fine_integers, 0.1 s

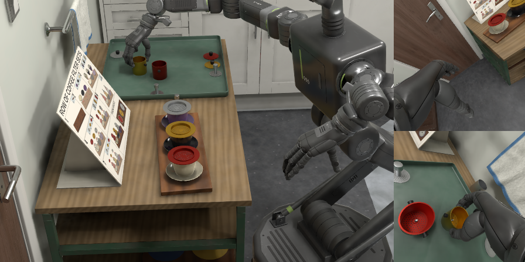R 490 -654 56, 0 0 -100, 97 26 0, 52, tips 15 14 124, 24 81 126, 6 81 125, -10 40 64, -21 39 58. L 353 418 244, 0 0 -100, -94 34 0, 96, tips 15 12 123, 21 -106 124, 4 -106 125, -13 -107 122, -28 -104 102. Base. Camera 980 1368 1099, -28 -78 -56, -94 35 -2
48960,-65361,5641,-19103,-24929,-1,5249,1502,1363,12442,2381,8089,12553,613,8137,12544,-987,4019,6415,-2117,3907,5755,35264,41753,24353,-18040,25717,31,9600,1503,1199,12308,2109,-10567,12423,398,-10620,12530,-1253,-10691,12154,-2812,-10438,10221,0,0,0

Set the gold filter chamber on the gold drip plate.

48942,-65379,5653,-19105,-24930,-1,3749,1607,2512,12347,2290,7399,12456,613,7517,12451,-983,3996,6076,-1997,3989,5404,35270,41746,24354,-18040,25718,27,9600,1502,1198,12309,2111,-10566,12424,395,-10620,12530,-1256,-10690,12154,-2814,-10437,10222,6,-3,3
